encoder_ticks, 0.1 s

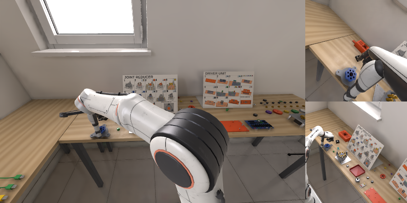R joints -47 14 94 -38 46 33, 544 452 79, 1 4 -100, 96 30 2, 99, tips 21 -15 175, 21 148 176, 8 62 105, -14 57 94, -30 56 85. Torso joints 280. Base. Camera 30 154 586, 83 -4 -56, -5 -100 0
1517,2202,3121,1611,2577,2429,99,21,-15,175,21,148,176,8,62,105,-14,57,94,-30,56,85,280,0,0,2048

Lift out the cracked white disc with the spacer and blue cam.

1516,2199,3113,1613,2588,2419,98,21,-11,176,22,146,177,8,62,105,-14,57,94,-30,56,84,280,0,0,2048
